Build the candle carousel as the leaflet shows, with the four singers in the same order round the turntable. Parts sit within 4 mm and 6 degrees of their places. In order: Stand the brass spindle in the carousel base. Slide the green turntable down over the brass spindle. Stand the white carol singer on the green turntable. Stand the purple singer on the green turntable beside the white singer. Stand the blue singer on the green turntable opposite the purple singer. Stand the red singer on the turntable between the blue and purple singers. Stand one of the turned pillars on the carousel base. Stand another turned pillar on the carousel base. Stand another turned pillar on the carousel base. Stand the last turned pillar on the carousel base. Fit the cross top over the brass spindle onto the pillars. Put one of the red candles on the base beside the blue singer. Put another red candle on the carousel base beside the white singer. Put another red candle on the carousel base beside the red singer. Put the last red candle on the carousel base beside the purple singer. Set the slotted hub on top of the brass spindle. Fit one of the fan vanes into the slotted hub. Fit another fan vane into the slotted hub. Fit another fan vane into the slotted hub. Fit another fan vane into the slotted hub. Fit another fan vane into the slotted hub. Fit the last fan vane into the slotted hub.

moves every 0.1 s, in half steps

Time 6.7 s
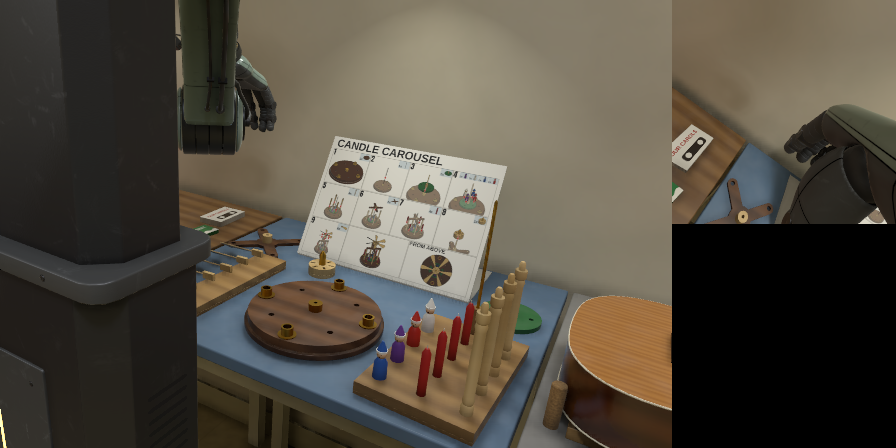C519 R452558565500600500548500588115t519487648i527625649m505626650r484626645e458537460

hold
Rm500498500
Ri497500500m500477498r500488501
Ri495500500m501448482r500451492
Ri493500499m502435455r502430465
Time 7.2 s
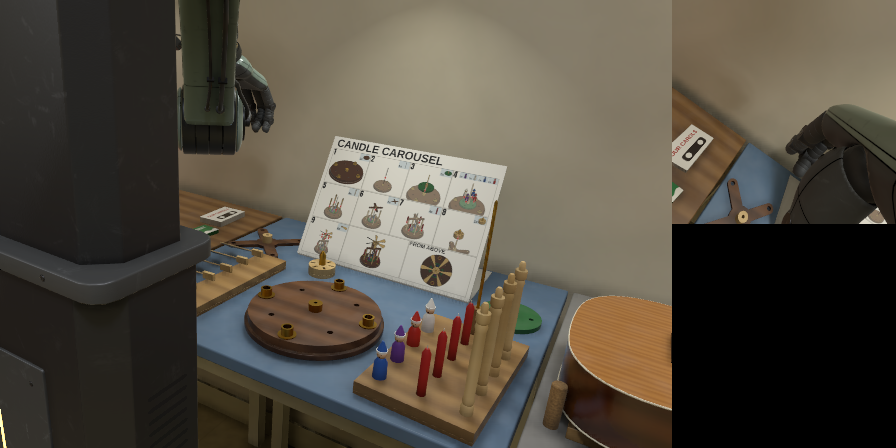C519 R452558565500600500548500588099t519487648i524624649m506586640r483593643e458537460

Rm502452449r503439438
Rm502479463r504471444
Rm501495485
Rm501498492
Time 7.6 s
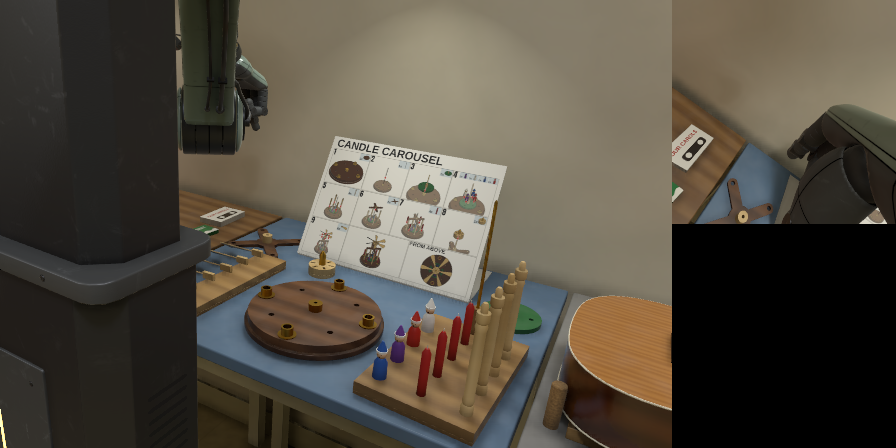C519 R452558565500600500548500588080t520487647i520621650m508553595r487548581e458537460

Ri500501500m500500495
R508500497498502497500t500503501i500497500m500500496r500500499
R520500490495504492500t500507501i500494500
R539502482490510485500t500510501i500491500
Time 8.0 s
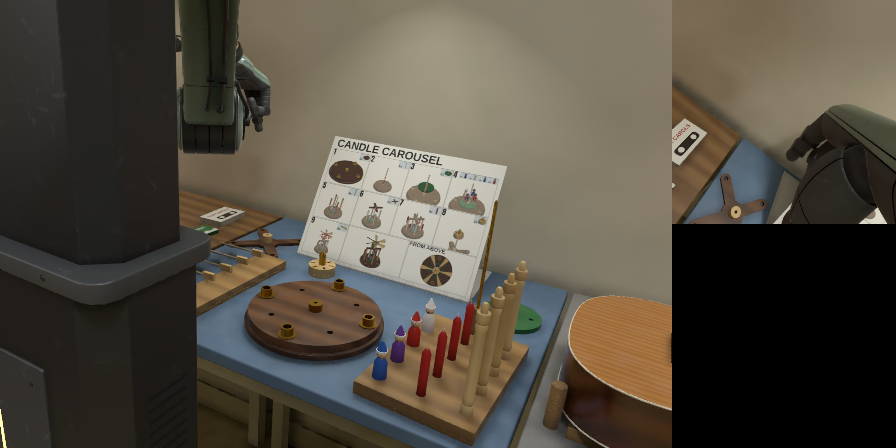C519 R455559563505600497550500587073t520492649i520616650m508552590r487548580e458537460

R559506474486514478500t500511500i500490500
R572508464482516471500t500510500i500490500
R580512454480516468500t500511500i500489498
R581516448480512472500t500510500i500489492
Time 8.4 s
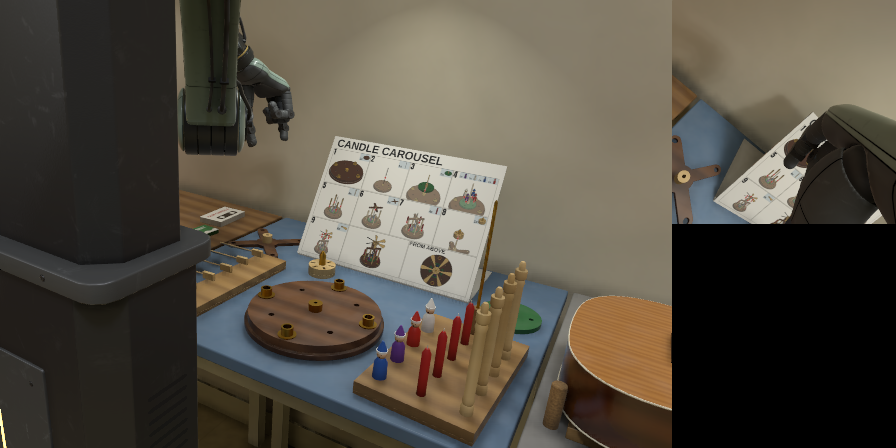C519 R472561554524596482560500580052t520505649i520602649m508552590r487548580e459537459

R581520444481506477500t500510496i501490487
R577522439484500479500t501511488i502491483
R574524434488494481500t501510484i502491488
R572524430488490484500t501508484i501491494
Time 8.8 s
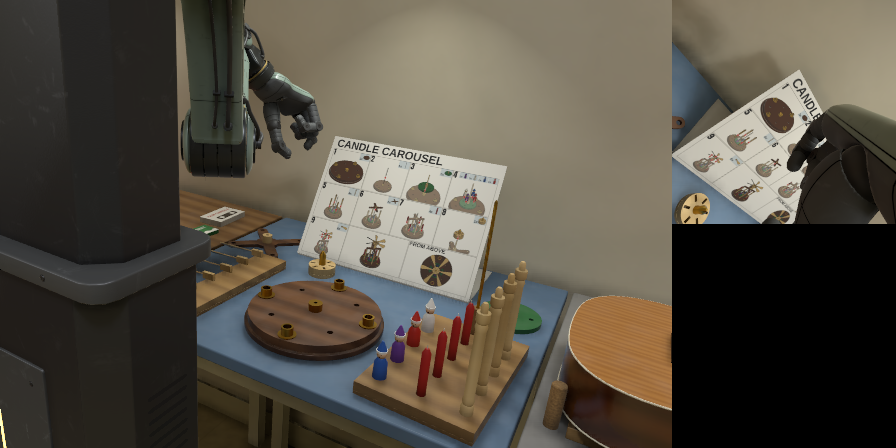C519 R490566540537589473558500581032t521519636i522588631m508552590r487548580e464543450

R566524429489488486500t501508490i501490498
R567524431491488487500t501509496i501495500
R569526430491488487500t501510499i501495500
R572526430491490487500
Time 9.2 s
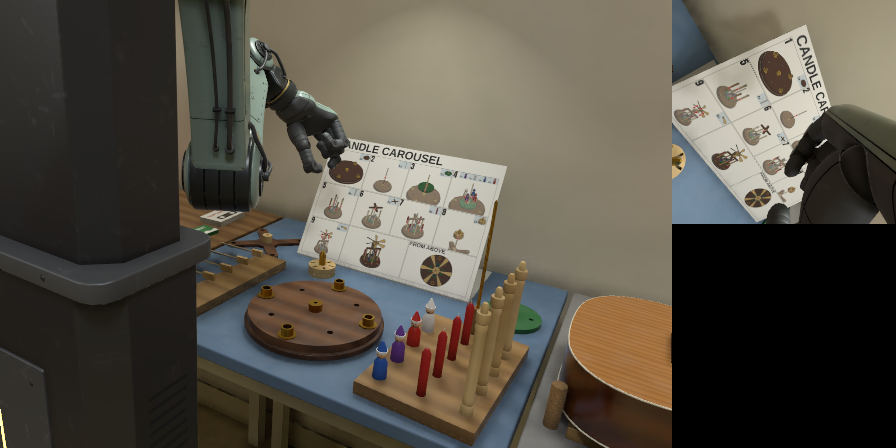C519 R506571524548583471550501586017t522530629i523580631m508552590r487548580e469550434

R570526432492492484500t500503500
R571526433492494484500t500500498i501493497m500500498r500500498
R576528437489498483500t500497500i499500500m500501500r499500500
R581528444487504480500t500501500m500500501
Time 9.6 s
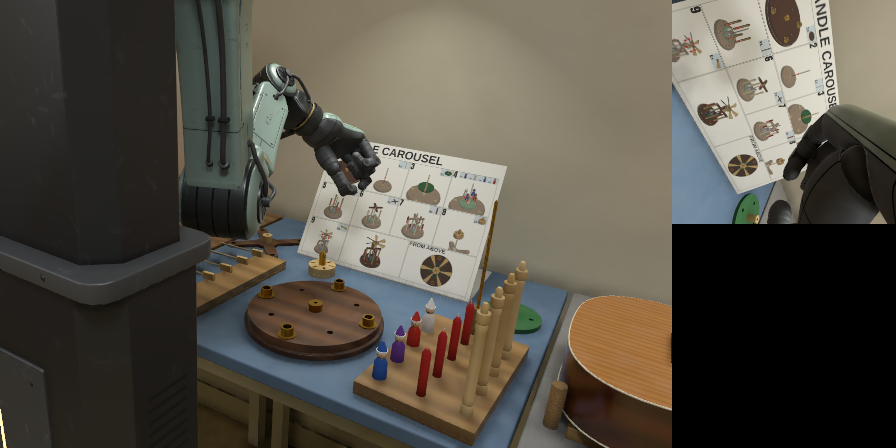C519 R523577509559574467548501588015t522531628i524577630m508553589r486548579e471553419

R581528448488510477500t500505499i500498500m500500499r500500499
R584530449487514475500t501512496i502490496m500500496r500500497
R583532447484518475500t500501500i500501500m499500500r501500500
R583532447482518471500m500500502r500500502
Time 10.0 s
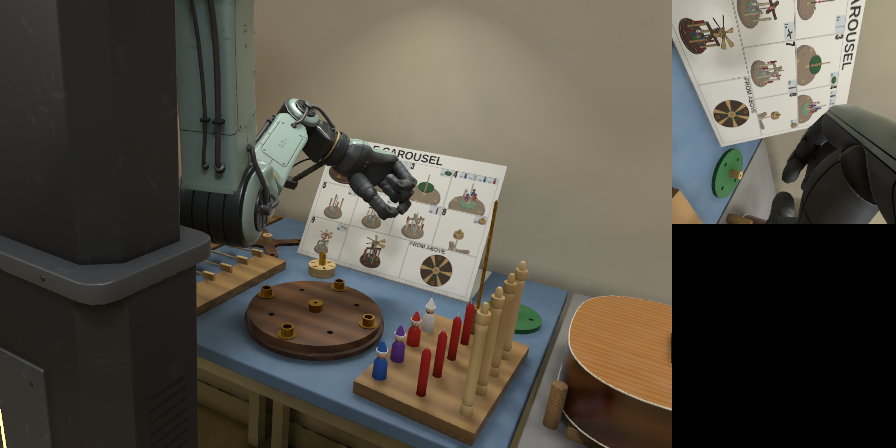C519 R542583496566558452558501581006t523538627i524574629m507552588r487548578e472554414

R581532448482514471500
R577532449480510472500
R573532447479510475500
R563528450481508477500
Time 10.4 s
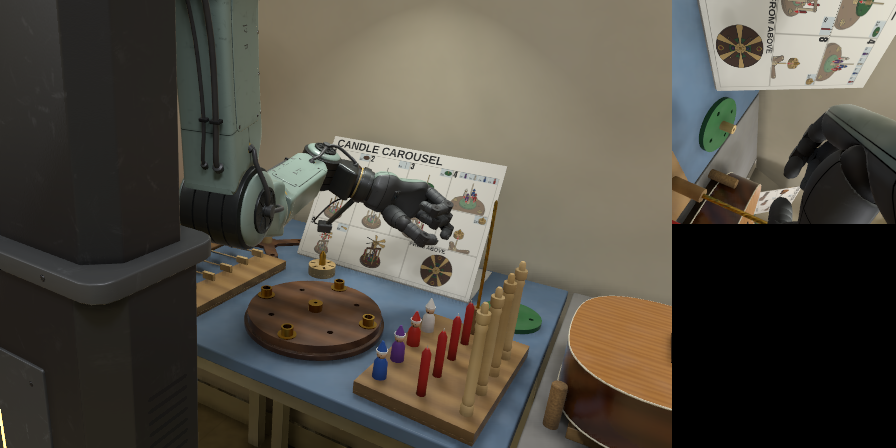C519 R559589484570536439565502576012t522534628i523579630m508552590r486548580e474554414

R555522460484506479500
R543518470489504486500
R534512479491502489500
R520506487
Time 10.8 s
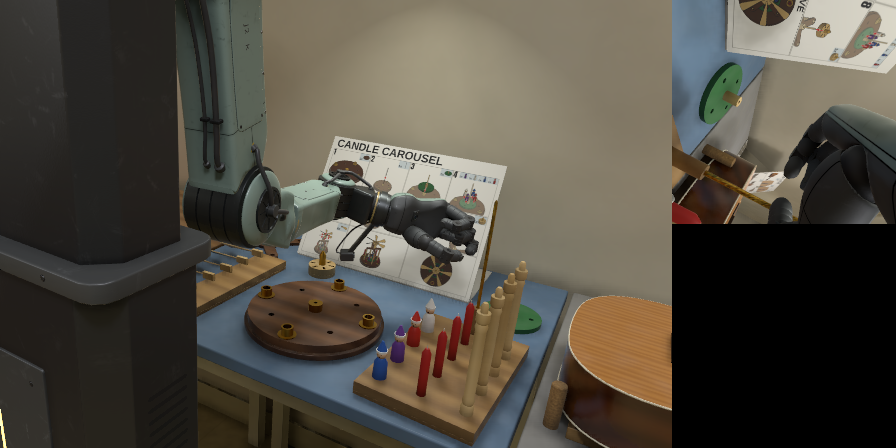C519 R569592477572523434568501574012t522534628i523579630m508552590r486548580e475553415

R507502496
hold
hold
R507502493499500498500
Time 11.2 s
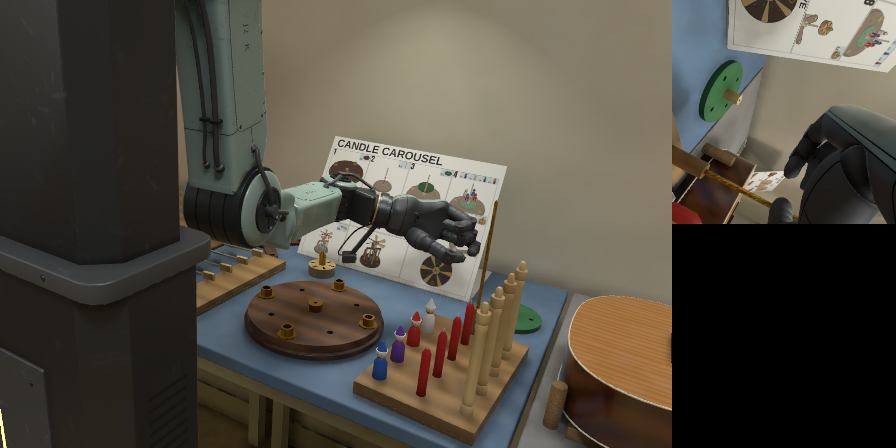C519 R569592477572523434567501574012t522534628i523579630m508552590r486548580e475553415

R516504485
R520502480
R520498480
R518498484
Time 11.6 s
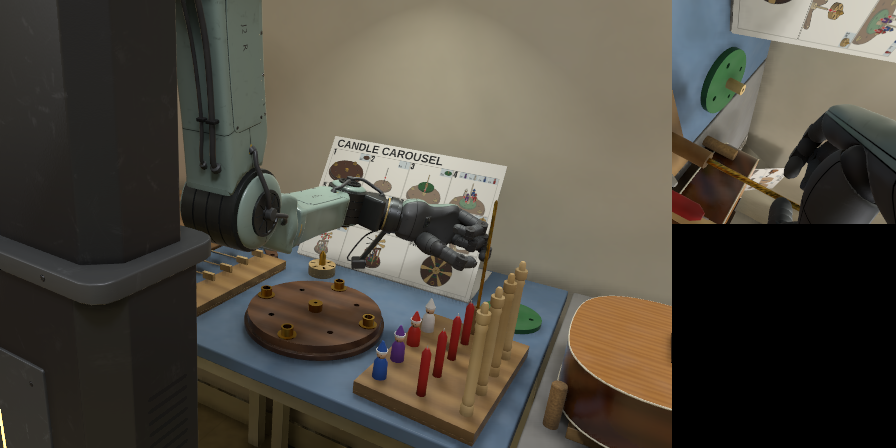C519 R574592472572522434567501574012t522534628i523579630m508552590r486548580e475554413

R512498490t500501500i500499500
R507500496t500505500i500495500
hold
Ri501495500
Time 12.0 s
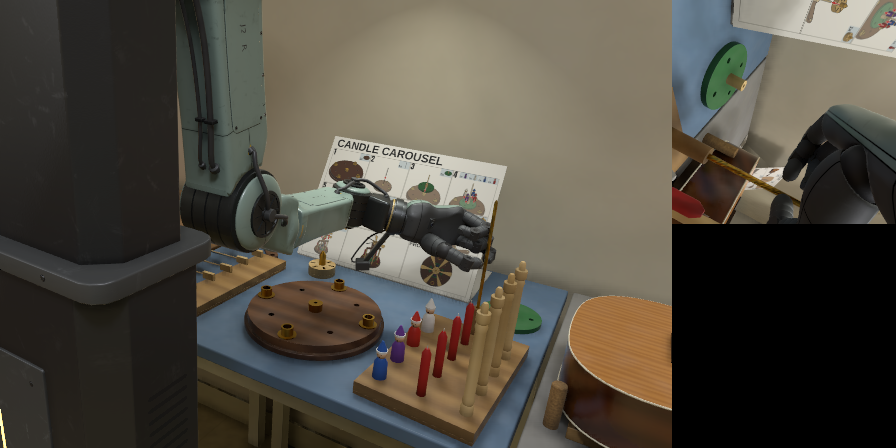C519 R575592471572522434567501574006t522538629i524575630m508552590r486548580e475554413

Ri501495500
Rt500501500i501495500
Rt500501500i500495500
Rt500502500i500495500
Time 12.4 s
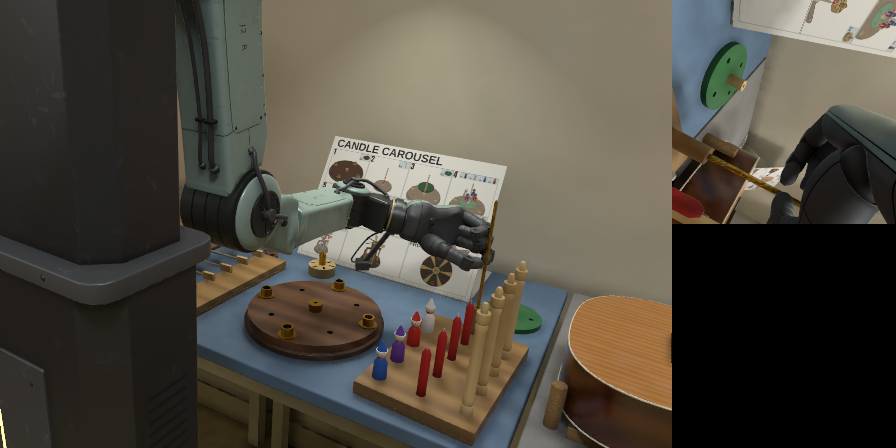C519 R575592471572522434567501574002t522540629i524569630m508552590r486548580e475554413

Rt500504500i500495500
Rt500504500i501495500
Rt500504500i501496500
Rt500504500
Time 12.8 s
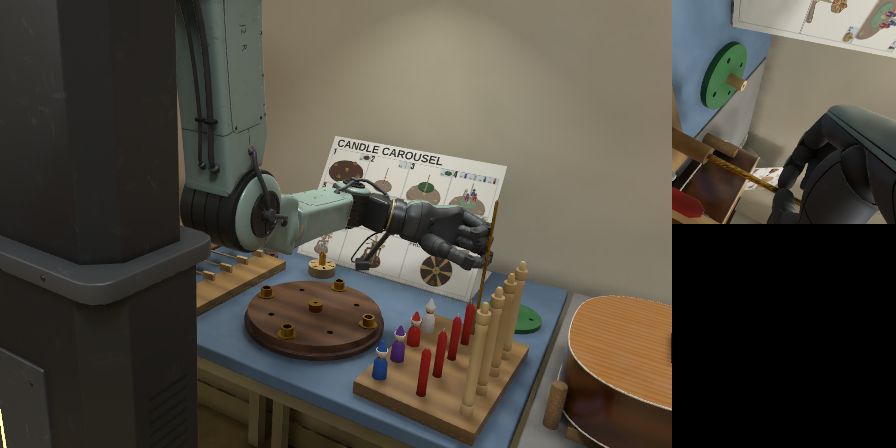C519 R575592471572522434567501574000t522544629i525564631m508552590r486548580e475554413

Rt500504500
R502498499t500501499i500498499m500500499r500500499
R501494497t500503497i500496497m500500496r500500497
R499486498i500495497r500500496
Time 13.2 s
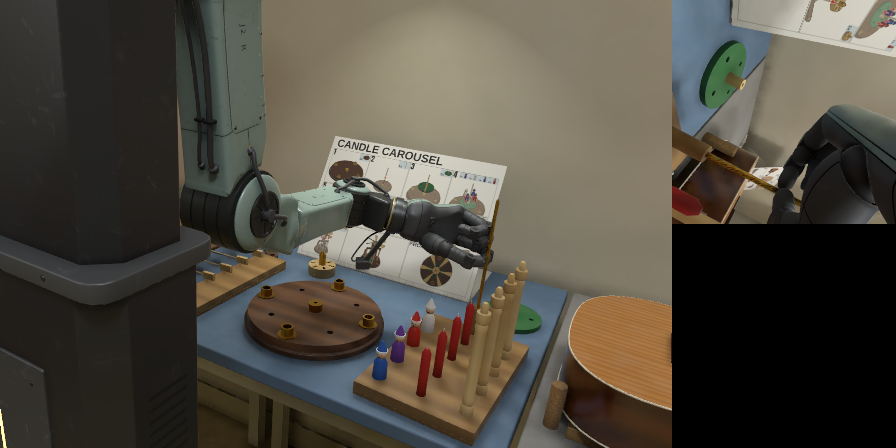C519 R575591471572522434567501574000t522543629i525563631m508553587r486548578e475554412

R500480500t501505497m500500496
R502472499i501495498m500500496r500500497
R502464499m500500496r500500497
R500456500m500500496r500500497
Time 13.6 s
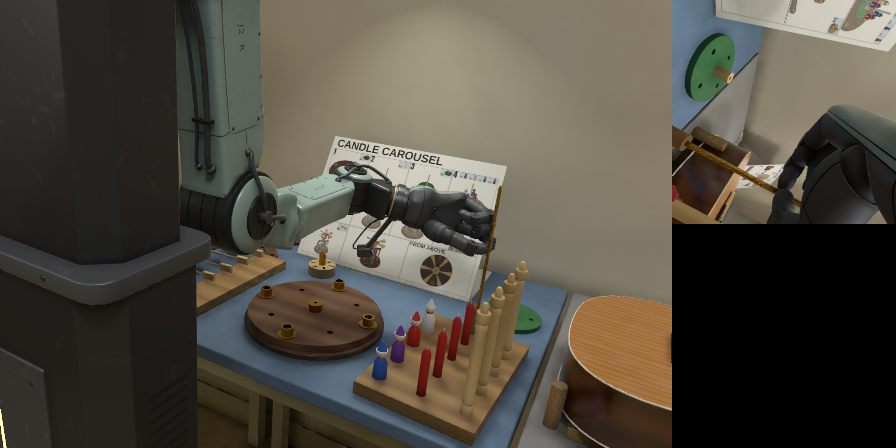C519 R575584471572522434567501574000t522543629i525563631m508553582r486548574e474554411

R500450500m500500496r500501497
R499450498m500500496r500501497
R499450498
R493458500m500501497r500501497
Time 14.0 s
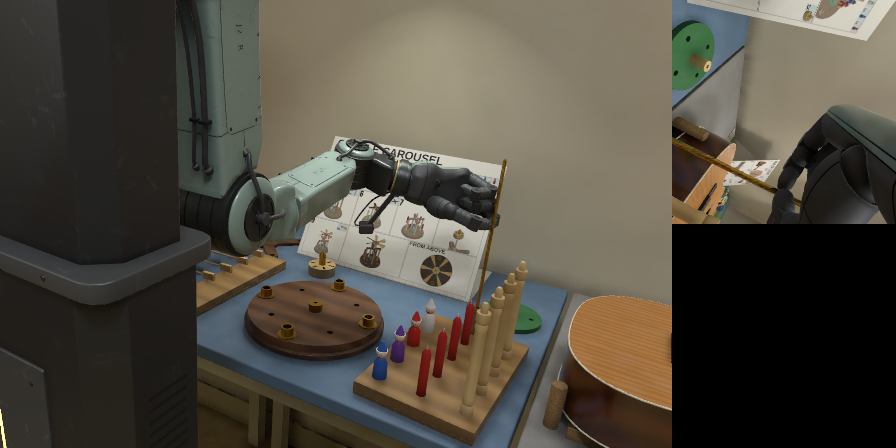C519 R575573471572522434567501574000t522543629i525563631m508553578r486549571e474554410

R482468502
R461476506
R440482510500498500500r500501498
R417488510500496500500
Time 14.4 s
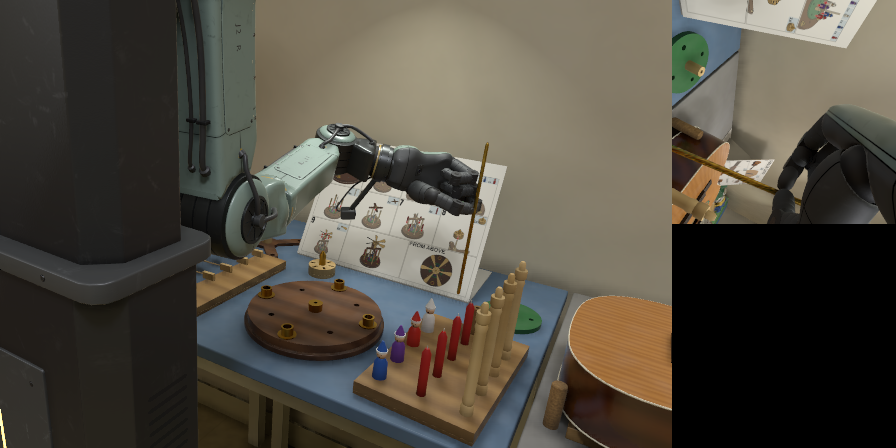C519 R564569472573523435566501575000t522543629i525563631m508554576r486551568e472554407

R398492511500496500500
R390500510
R389506512500498500500
R386510511498498501500
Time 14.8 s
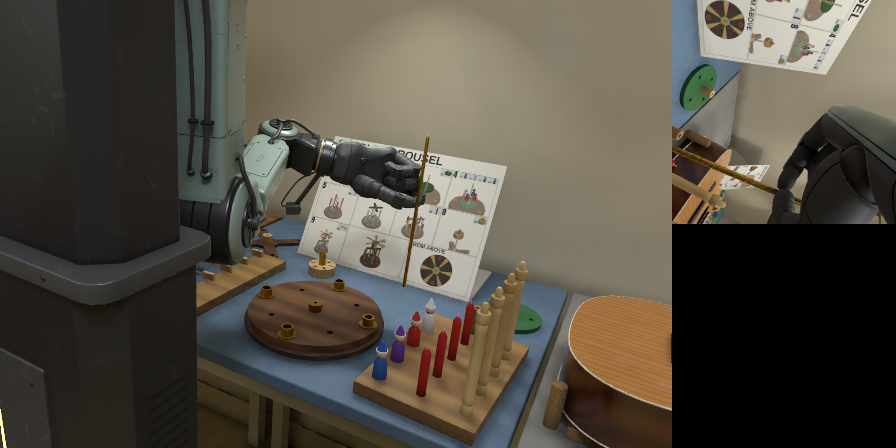C519 R540569475575522438563501578000t522543629i525563631m508554576r486551567e470554402

R386512511498498501500
R391516508499498503500
R396520507
R408520509500500500500
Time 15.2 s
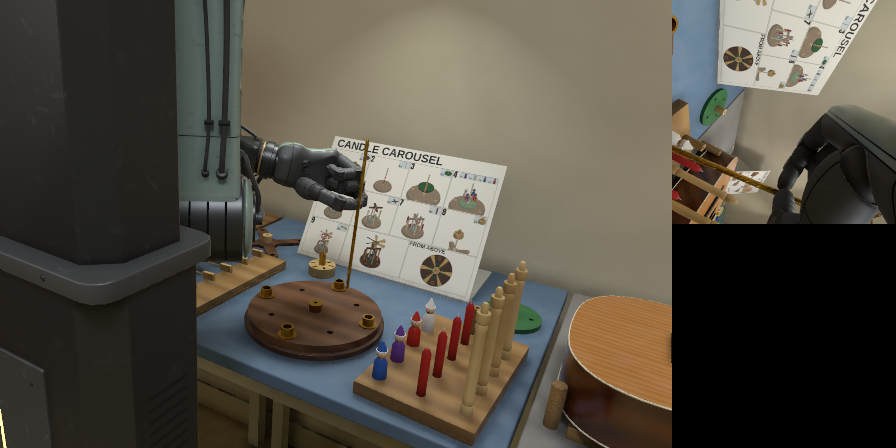C519 R516572477577523441561501579000t522543629i525563631m508554576r486551567e471554402

R425520512500498500500
R443520510499500503500
R458522505
R478524502
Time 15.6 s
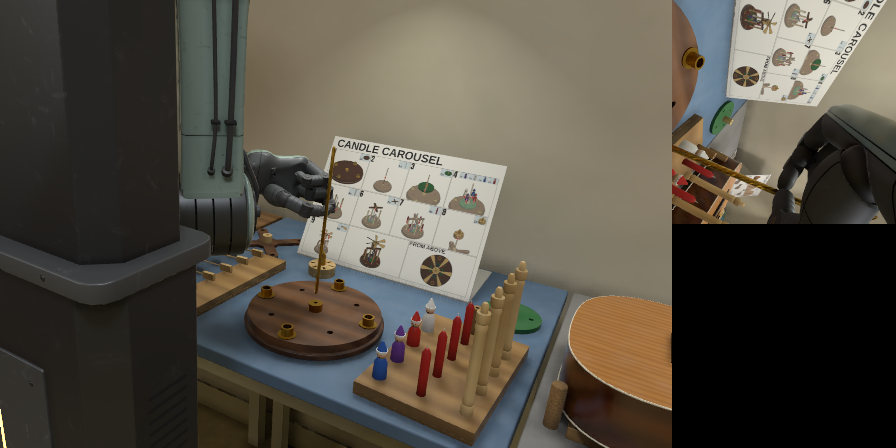C519 R505577479578523441560502580000t522543629i525563631m508554576r486551567e470554406

R494524502
R500516500
R500506500
hold
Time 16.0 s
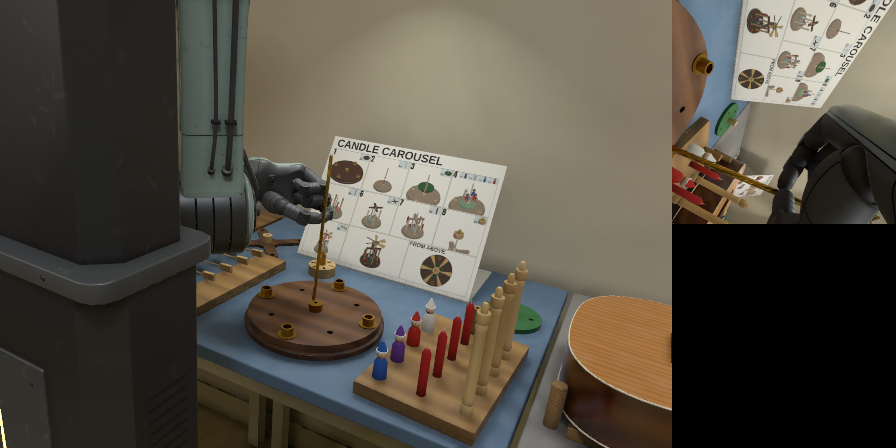C519 R504580479577523441560502580000t522543629i525563631m508554576r486551567e469554407

hold
R498500501503498501500
R498502501504498500500
R498502501505500497500
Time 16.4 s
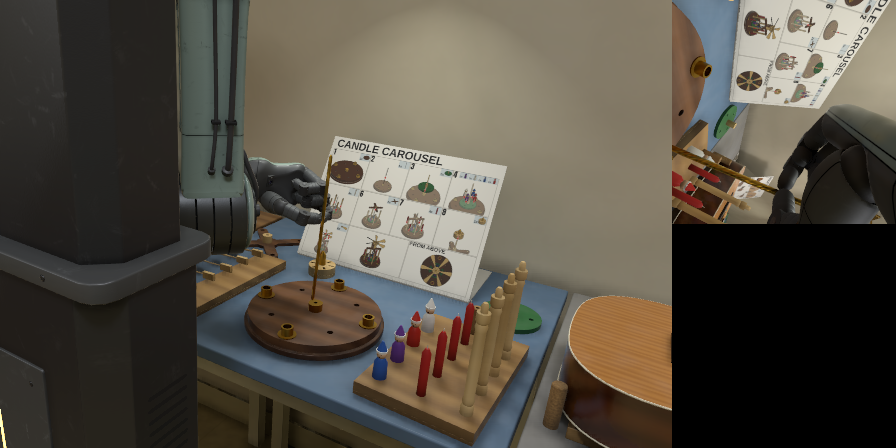C519 R504580479578524442560500580000t522543629i525563631m508554576r486551567e469554406

R497502502507500496500
R497502502507500496500
R497504502504500495500
R499504503502500496500
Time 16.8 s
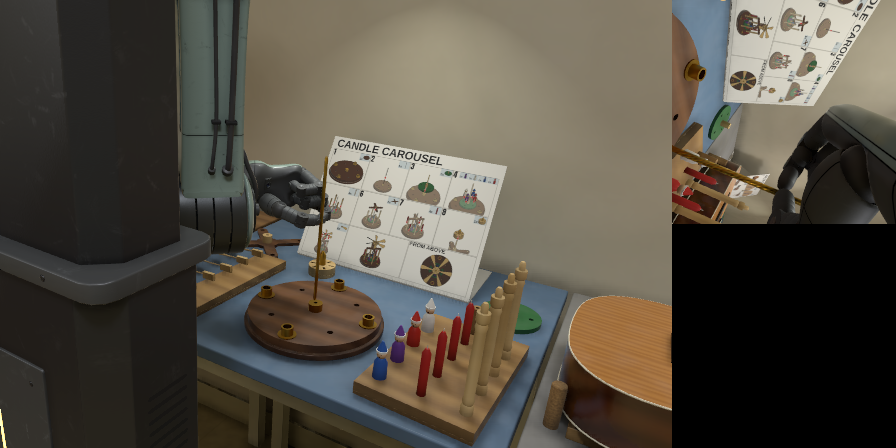C519 R503581480579524443560495580000t522543629i525563631m508554576r486551567e469554407

R499502503503500498500
hold
hold
hold
R501500497
